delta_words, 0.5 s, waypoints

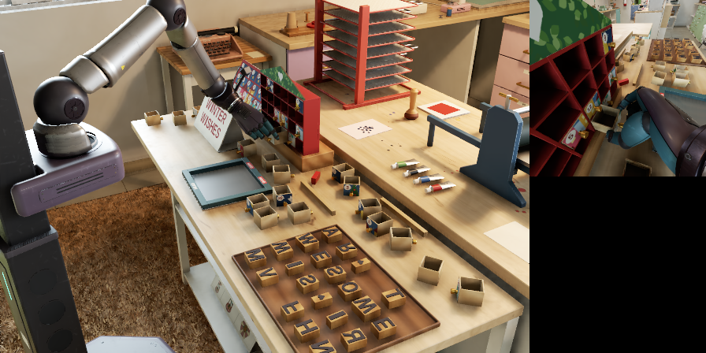R 2 704 1541, 56 78 29, 46 0 -89, 25, tips 15 19 124, 15 73 125, 6 45 62, -10 43 56, -22 42 51. Base. Camera 788, -1 49 87, 100 3 0

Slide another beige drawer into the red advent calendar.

R right 17 away 7 close 15t501511498i501489498m500499500r500500500l501499501 B500500500
